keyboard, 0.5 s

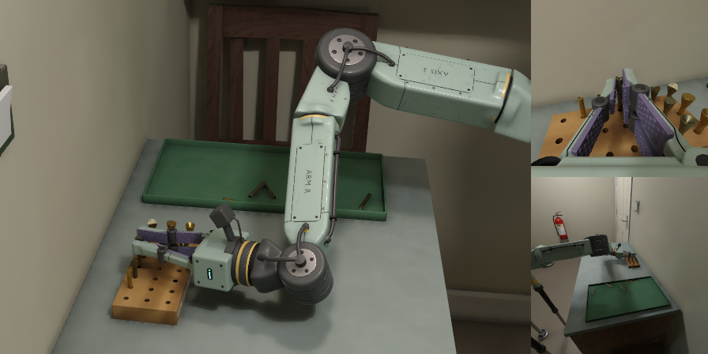R -146 722 1082, -93 8 36, 36 2 93, 7. Base. Camera 790, 2 49 87, 100 -4 0

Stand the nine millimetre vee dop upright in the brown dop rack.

> a1 f4 x7
